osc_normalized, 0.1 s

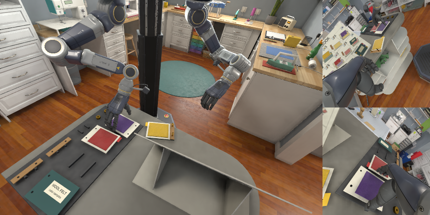R 408 -217 50, 1 0 -100, 73 -68 0, 96, tips 15 -13 122, 21 105 124, 4 106 125, -13 107 122, -28 104 103. L 404 230 104, 0 0 -100, -37 93 0, 41, tips 15 -19 124, 21 -75 125, 4 -74 125, -12 -75 121, -28 -76 109. Base. Camera 901 -167 597, -70 20 -69, 21 97 7

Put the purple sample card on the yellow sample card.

[0.003, 0.003, -0.011, 0.000, 0.000, 0.000, -1.00, 0.000, 0.000, 0.000, 0.000, 0.000, 0.000, 0.000, 0.000, 0.000, 0.000, 0.000, 0.000, 0.000, 0.000, 0.000, 0.000, 0.000, 0.000, 0.000, 0.000, 0.000, 0.16, 0.000, 0.000, 0.000, 0.000, 0.000, 0.000, 0.000, 0.000, 0.000, 0.000, 0.000, 0.000, 0.000, 0.000, 0.000, 0.000, 0.000, 0.000]
